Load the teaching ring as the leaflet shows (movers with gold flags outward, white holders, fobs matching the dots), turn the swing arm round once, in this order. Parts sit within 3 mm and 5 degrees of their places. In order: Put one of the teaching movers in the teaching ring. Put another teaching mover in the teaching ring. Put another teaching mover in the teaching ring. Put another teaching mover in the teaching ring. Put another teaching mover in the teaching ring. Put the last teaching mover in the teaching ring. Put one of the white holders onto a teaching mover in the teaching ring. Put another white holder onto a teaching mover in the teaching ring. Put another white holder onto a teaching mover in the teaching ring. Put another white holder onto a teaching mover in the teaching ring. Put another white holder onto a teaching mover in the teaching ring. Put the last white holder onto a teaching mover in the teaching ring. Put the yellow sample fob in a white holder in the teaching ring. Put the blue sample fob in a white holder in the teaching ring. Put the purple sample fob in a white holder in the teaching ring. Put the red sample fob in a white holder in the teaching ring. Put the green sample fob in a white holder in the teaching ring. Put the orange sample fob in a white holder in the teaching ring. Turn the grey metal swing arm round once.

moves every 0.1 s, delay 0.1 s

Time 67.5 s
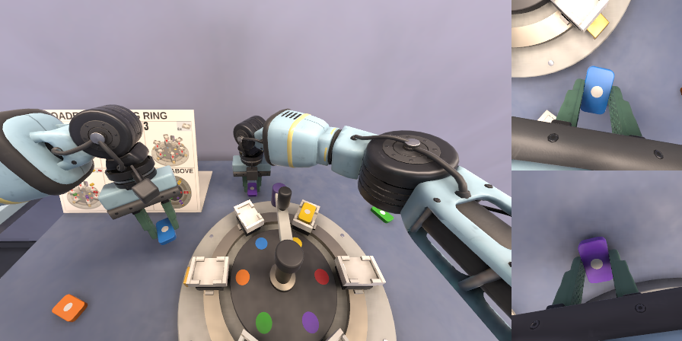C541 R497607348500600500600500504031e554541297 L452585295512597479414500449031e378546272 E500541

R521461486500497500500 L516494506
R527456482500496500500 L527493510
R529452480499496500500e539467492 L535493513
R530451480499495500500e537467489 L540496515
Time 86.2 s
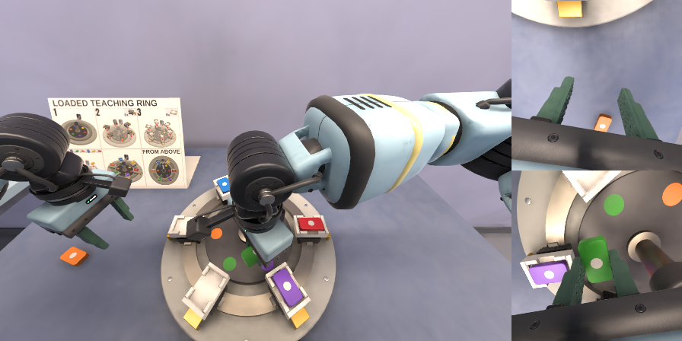C541 R497588285500600500440500580031e573524294 L422588295500600500476500403056e361543248 E500541

R458502477500477501500 L445514495501504500500
R468503483500482501500 L449513496500503501500
R479503489500488501500 L455511497500503501500
R490502495500494500500 L466509498
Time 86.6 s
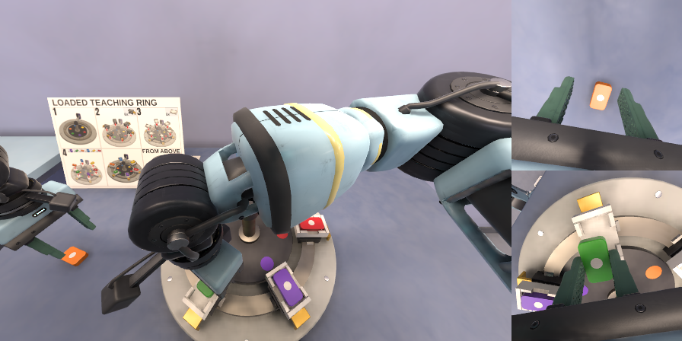C541 R479588275500600500416500554031e553525294 L398594293500600500471500404056e355545229 E500541

R497501498500498500500 L476507498500501500500
L488504499500501500500
hold
L500500500
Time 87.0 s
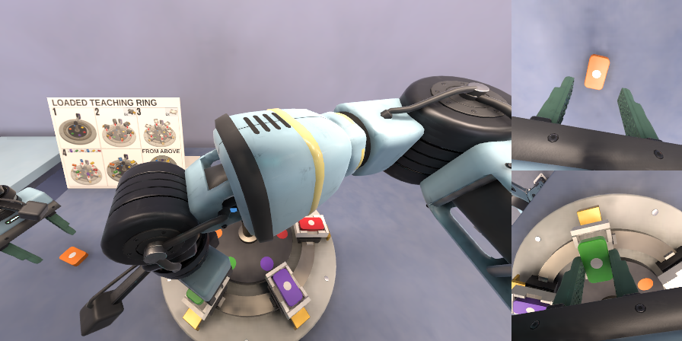C541 R476589273500600500413500549031e550525294 L386597292501600500468500405056e354545222 E500541

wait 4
L501500500
hold
hold
hold
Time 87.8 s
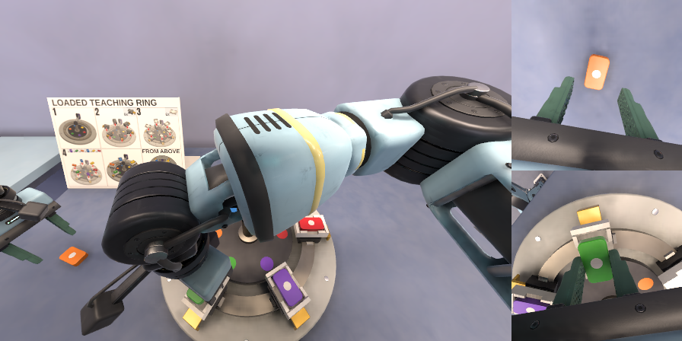C541 R476589273500600500413500550031e550525294 L387597292500600500468500405056e354545222 E500541

R500503499 L499517500
R500507499501500499500 L499532501
R500510500 L499532501
R500509500 L499524501
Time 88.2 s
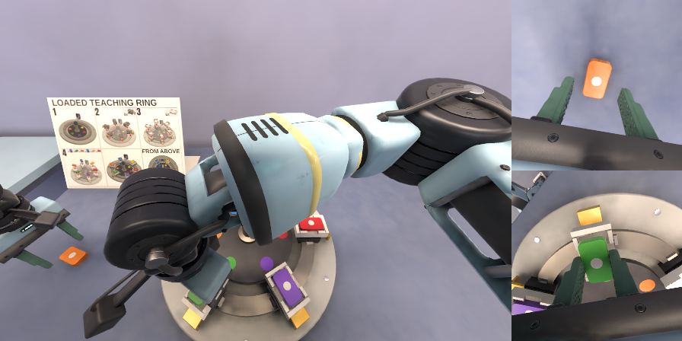C541 R477591273501600501413500550031e550526294 L386607292500600500468500405056e354546222 E500541

R500507500 L500516500
R500505500500500500515 L500509499500500500467
L500504500
hold
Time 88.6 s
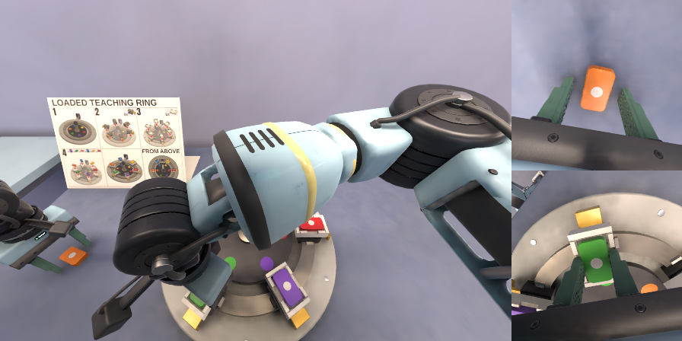C541 R477594273501600501413500550045e549527294 L386612292500600500468500405042e354547223 E500541

hold
hold
hold
R500498500 L501499500
R502490502 L504491500500499500500
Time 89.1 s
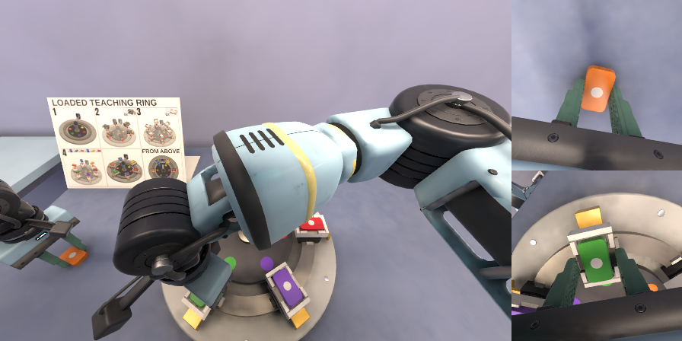C541 R477593273501600501413500550046e549527294 L386612292500600500468500405031e354547223 E500541

R506480506500498500500 L509482501
R515474515500495500500 L521476504500497500500
R524470525500492500508 L534475506500495500500
R531469532500489500500 L544475507500495501500
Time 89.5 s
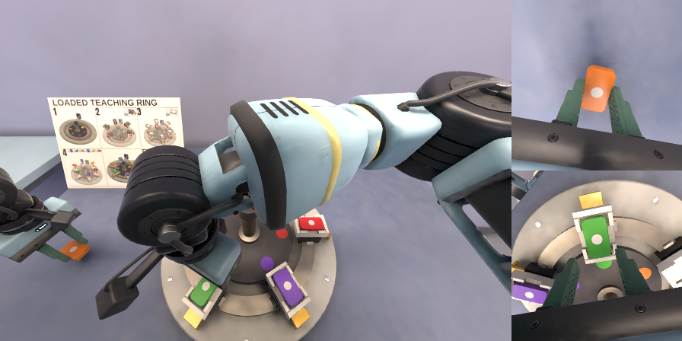C541 R483582279501600501410500543053e558523294 L395603294500600500473500404031e355546228 E500541

R535469536500488500500 L549476508500494500500e509497537
R536471537499487500500 L552479508500493500500e512495541
R537474538499487500500 L553481508500493500500e516495544
R539477540500486500500 L553484509500493500500e521496547
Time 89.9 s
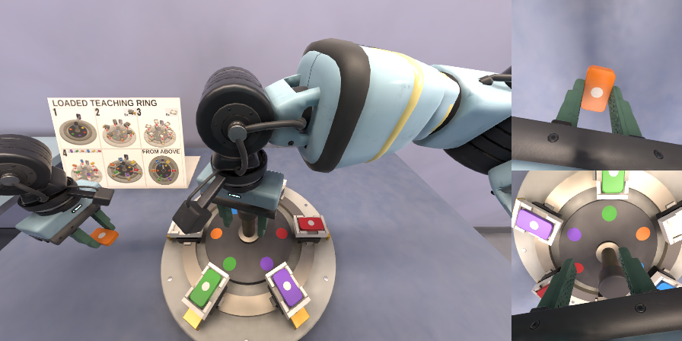C541 R498570296500600500403500525054e575521293 L417594298499600501483500402031e360545246 E500541

R539480541500486500500 L554486509499493499500e526496548
R537485538500487500500 L555489509500493499500e529496546
R533489534500488500500 L555492509500493499500e533494544
R525495527500491499500 L550497508500494500500
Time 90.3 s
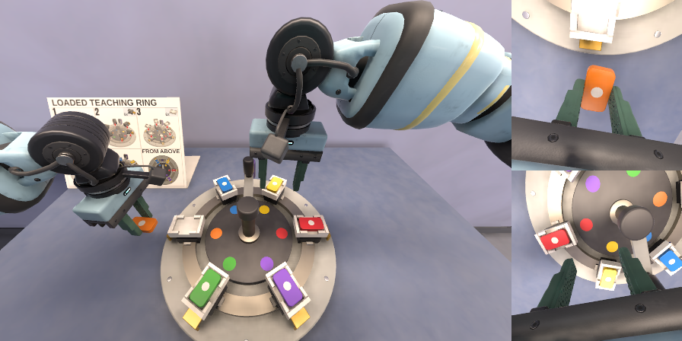C541 R515563312499600500400499505054e587522291 L441588302500600500493500400031e373543267 E500541

R518499519501494499500 L544500507500494500500
R509500509 L534502505500495499500
R502500503500499500500 L524503503500497499500
R499500500 L512502502
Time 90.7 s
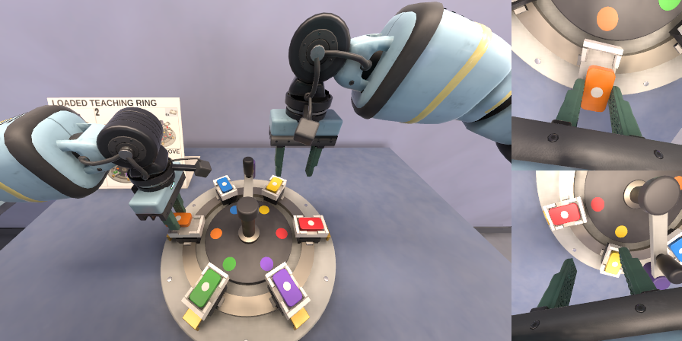C541 R519562318500600500400500499054e590523290 L457589304500600500500500400031e384543278 E500541

hold
hold
hold
L499505500
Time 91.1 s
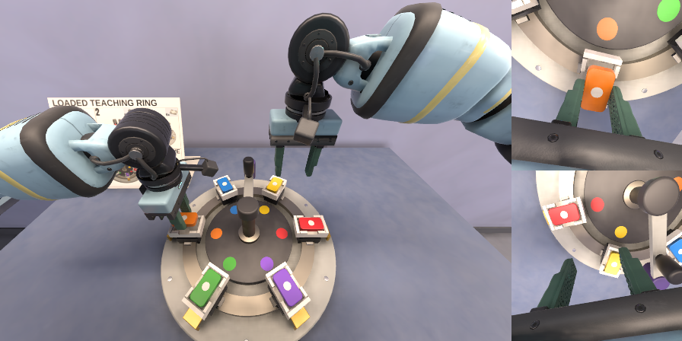C541 R519562317500600500400500499054e590523290 L458589304500600500501500400031e385543278 E500541

L499509500
L500511499500500499500
L500510500
L500507500
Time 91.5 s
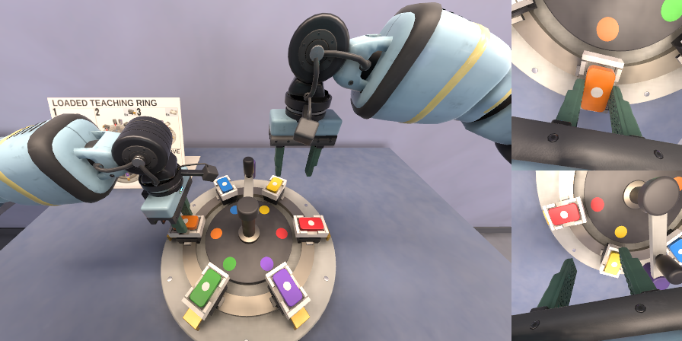C541 R519562317500600500400500499054e590523290 L458593304501600500501500400031e385545278 E500541

L500504500500500500515
L500502500
hold
hold
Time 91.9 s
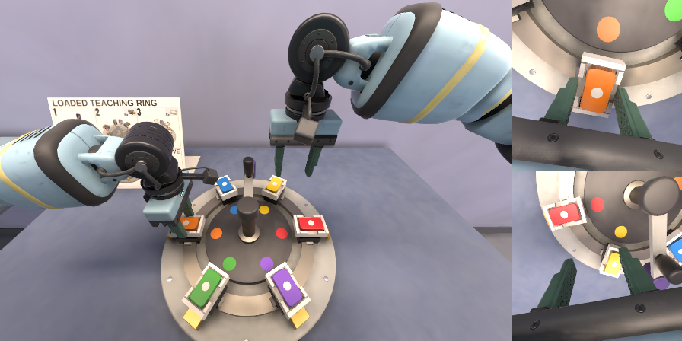C541 R519562317500600500400500499054e590523290 L458595304501600500501500400046e384546278 E500541

R499499501 L500498500
R493495504 L497491498
R484490507 L492484496
R474487512 L481482492
R466486517 L471482487500500500540
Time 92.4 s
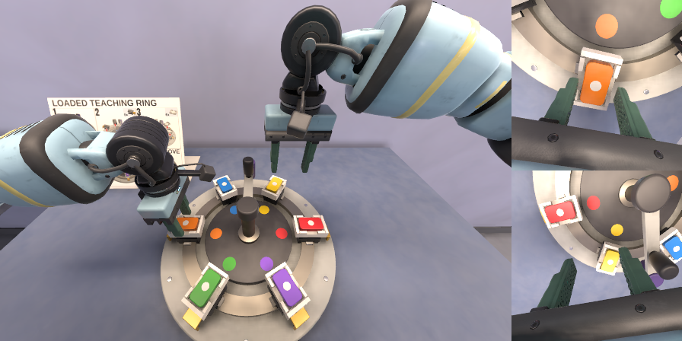C541 R516560319500600500400500499054e586522291 L456591303501600500500500400046e383544277 E500541

R462489518e458490504 L463483483500500500540
R463493518 L457486480500500501540e469492464
R470497514 L455489479500500501540
R479500510 L455492479500500500527
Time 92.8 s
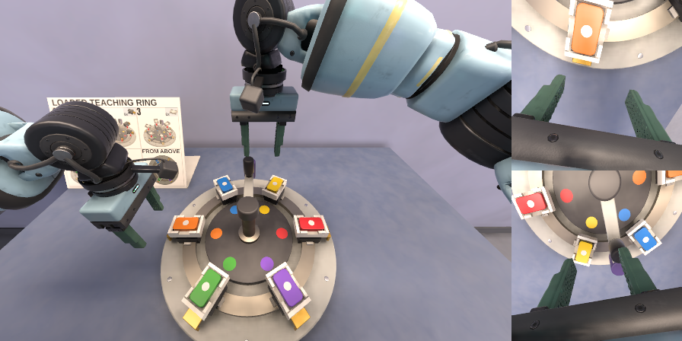C541 R501555327500600499400500500054e568518293 L441583296501600500500500400083e371541264 E500541

R490502506 L455496478
L456499479499500501500
L459502481
L463504483
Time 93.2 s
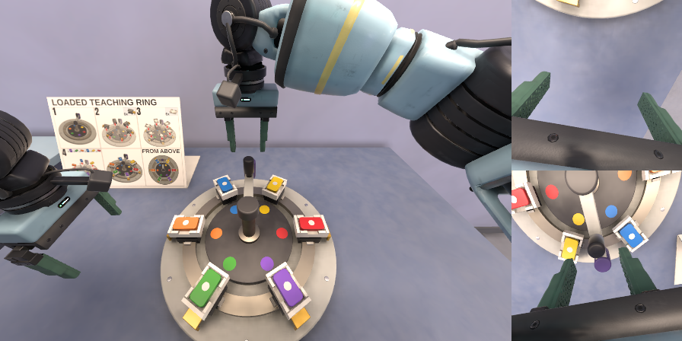C541 R495555329500600500400500499054e561518293 L419581286500600500500500400110e357542237 E500541

L472506487
L481506491
L491503496
L497501499
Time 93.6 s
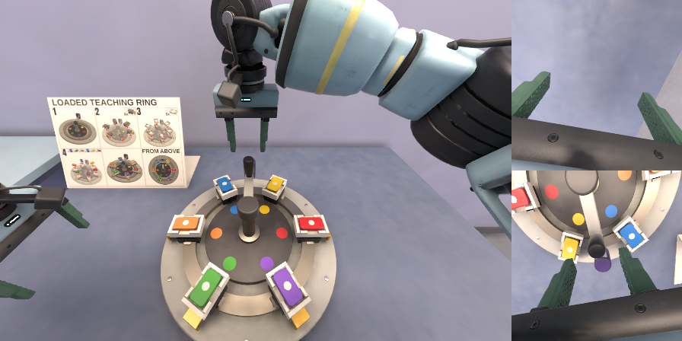C541 R495555329500600500400500499054e561518293 L408583280500600500500500400110e355543226 E500541

R500500500
hold
R500502500
R500512500
R500522500
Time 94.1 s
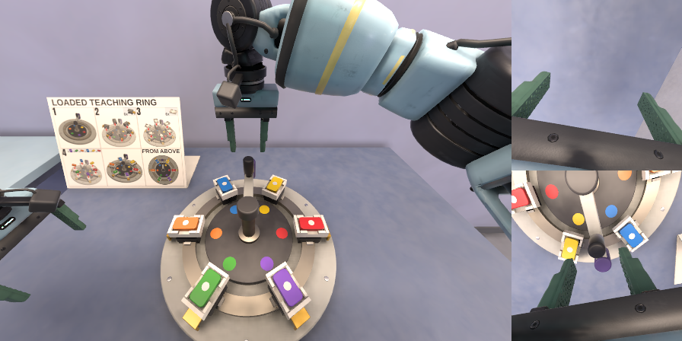C541 R495555329500600500400500499054e561518293 L407583280500600500500500400110e355543226 E500541

R500526500
R500524500
R500518500
R500512500500500500467
